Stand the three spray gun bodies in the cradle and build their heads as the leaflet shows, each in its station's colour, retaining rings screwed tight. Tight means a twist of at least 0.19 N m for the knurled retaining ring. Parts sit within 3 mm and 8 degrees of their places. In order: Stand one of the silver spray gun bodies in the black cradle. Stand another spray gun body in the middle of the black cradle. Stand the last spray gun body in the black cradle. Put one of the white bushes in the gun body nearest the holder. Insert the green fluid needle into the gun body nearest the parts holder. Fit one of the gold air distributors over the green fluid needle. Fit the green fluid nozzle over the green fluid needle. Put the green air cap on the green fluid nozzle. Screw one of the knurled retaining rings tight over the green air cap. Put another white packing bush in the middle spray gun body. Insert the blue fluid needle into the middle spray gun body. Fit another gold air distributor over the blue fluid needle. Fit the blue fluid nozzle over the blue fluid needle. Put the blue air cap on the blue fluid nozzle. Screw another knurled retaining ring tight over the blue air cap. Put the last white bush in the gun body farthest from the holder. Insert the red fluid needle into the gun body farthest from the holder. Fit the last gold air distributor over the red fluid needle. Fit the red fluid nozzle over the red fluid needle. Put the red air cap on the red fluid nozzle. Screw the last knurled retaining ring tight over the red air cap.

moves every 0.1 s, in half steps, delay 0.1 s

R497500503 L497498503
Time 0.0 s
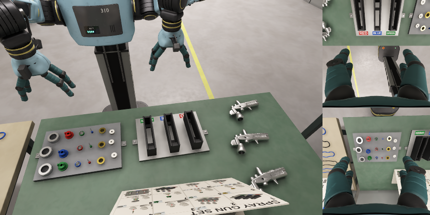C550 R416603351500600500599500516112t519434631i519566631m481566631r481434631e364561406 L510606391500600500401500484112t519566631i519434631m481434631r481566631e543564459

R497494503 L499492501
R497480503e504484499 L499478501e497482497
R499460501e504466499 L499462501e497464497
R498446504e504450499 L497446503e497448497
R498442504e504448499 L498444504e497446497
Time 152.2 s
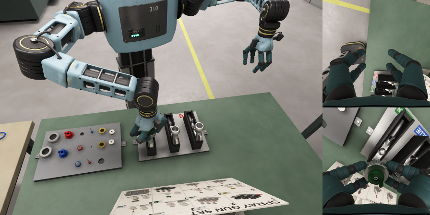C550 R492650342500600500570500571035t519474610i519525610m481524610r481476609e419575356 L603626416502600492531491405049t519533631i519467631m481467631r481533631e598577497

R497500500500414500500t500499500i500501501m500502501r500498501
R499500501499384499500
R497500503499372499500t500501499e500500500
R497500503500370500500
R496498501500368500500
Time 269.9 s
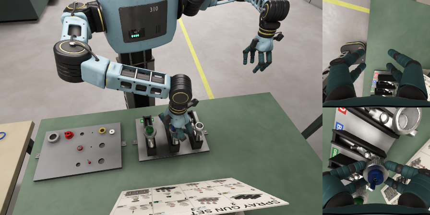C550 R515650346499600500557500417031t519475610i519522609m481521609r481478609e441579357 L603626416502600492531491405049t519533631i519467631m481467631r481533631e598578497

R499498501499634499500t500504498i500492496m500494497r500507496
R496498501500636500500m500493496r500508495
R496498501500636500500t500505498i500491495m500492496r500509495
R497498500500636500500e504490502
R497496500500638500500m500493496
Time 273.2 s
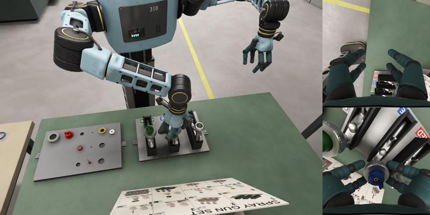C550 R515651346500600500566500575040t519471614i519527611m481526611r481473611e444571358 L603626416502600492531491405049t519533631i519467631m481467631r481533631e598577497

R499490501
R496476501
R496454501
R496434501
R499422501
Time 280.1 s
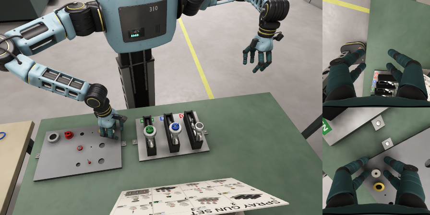C550 R452675361513599496468500405032t519476631i519524631m481524631r481476631e378585375 L603626416502600492531491405049t519533631i519467631m481467631r481533631e598578497

R499506501
hold
hold
Rt500505500i500495500m500495501r500505501
Rm500489500r500510500
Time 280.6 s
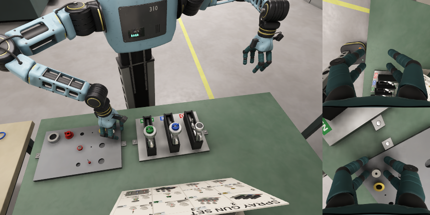C550 R452675361512599496468500405032t519476631i519524631m481525631r481476631e378586375 L603626416502600492531491405049t519533631i519467631m481467631r481533631e598578497

Rt500505500i500495500
Rt500506500i500495500m500494500r500506500
Rt500505500i500495500m500495500r500505500
Rt500501499i500498499m500498499r500502499
Rt500502499i500495498m500493498r500507498
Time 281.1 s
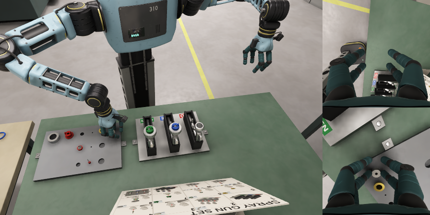C550 R452675361512599496468500405016t519485631i519517631m481518631r481482631e378586375 L603626416502600492531491405049t519533631i519467631m481467631r481533631e598578497

Rt500503498i500494497m500491497r500509497
Rt500504499i500494498
Rm500491498r500509498
hold
hold
hold
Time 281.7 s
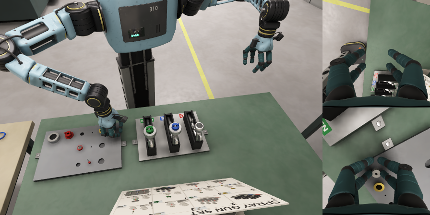C550 R452675361512599496468500405006t519488630i519510628m481516631r481483631e378586375 L603626416502600492531491405049t519533631i519467631m481467631r481533631e598578497

Rm500491497
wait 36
R496504501
R496494501
R499476501
R503444500
R513414499
R536396498
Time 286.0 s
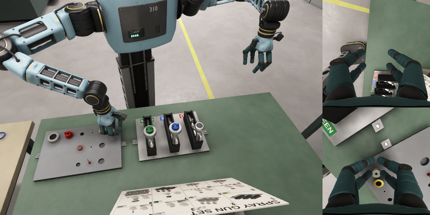C550 R453670360513599496468500405006t519488630i519510628m481516631r481483631e377585376 L603626416502600492531491405049t519533631i519467631m481467631r481533631e598578497

R557390495e530464471
R576390492e554454452
R583394491
R590400490
R597408489
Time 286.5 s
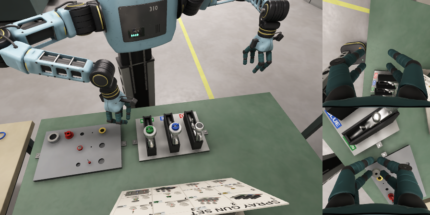C550 R466647359513599495468500405006t519488630i519510628m481516631r481483631e383577370 L603626416502600492531491405049t519533631i519467631m481467631r481533631e598577497

R608422486
R618438486
R626458484
R630476486e629480468
R631490485e630488478
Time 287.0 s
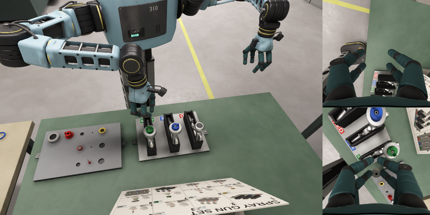C550 R491632355512599496468500405006t519488630i519510628m481516631r481483631e406569359 L603626416502600492531491405049t519533631i519467631m481467631r481533631e598577497

R633496483e634496488
R633498483e632504498
R633500483e633512508
R631500482e632516519
R630502483e631522530
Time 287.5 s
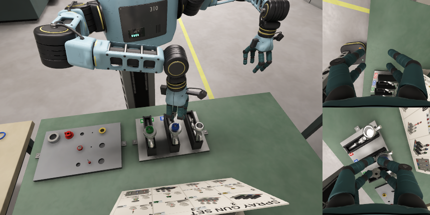C550 R521631351512599497468500405006t519488630i519510628m481516631r481483631e435568357 L603626416502600492531491405049t519533631i519467631m481467631r481533631e598577497

R621510483e624528540
R604522485e612532545
R569530490
R534532493
R510524496
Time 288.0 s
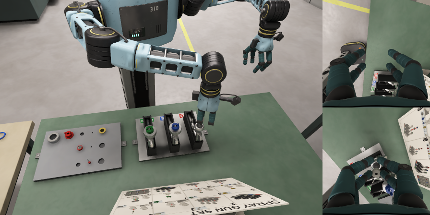C550 R544635349512599497468501405006t519488630i519510628m481516631r481483631e461573365 L603626416502600492531491405049t519533631i519467631m481467631r481533631e598577497

hold
R496504498
hold
hold
hold
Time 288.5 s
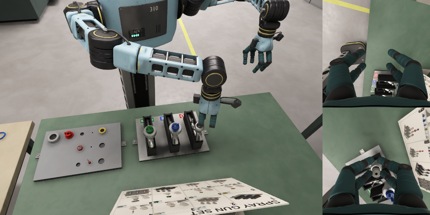C550 R545637348513599496468500405006t519488630i519510628m481516631r481483631e463575366 L603626416502600492531491405049t519533631i519467631m481467631r481533631e598577497

R496498501
hold
hold
hold
hold
R496498501
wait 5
R494506503499500496500
R493514504499500490500
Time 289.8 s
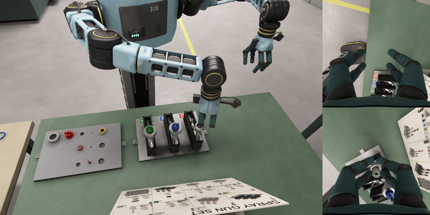C550 R544637348513599496468500405006t519488630i519510628m481516631r481483631e462575365 L603626416502600492531491405049t519533631i519467631m481467631r481533631e598577497

R491520502498500486500
R491520502498500486500
R491514502
R493510504
R493506504
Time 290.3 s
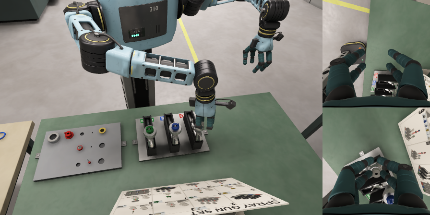C550 R544641348521598494468501405006t519488630i519510628m481516631r481483631e457576362 L603626416502600492531491405049t519533631i519467631m481467631r481533631e598577497

R494506505
R493506504
hold
R497504500501500504500
R500504500502500509500
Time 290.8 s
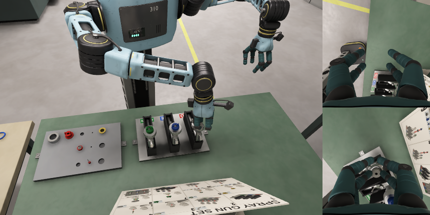C550 R543642349521598494468501405006t519488630i519510628m481516631r481483631e456577362 L603626416502600492531491405049t519533631i519467631m481467631r481533631e598577497

R501504499505500512500
R500504500505500512500
R500502500502500509500
hold
hold
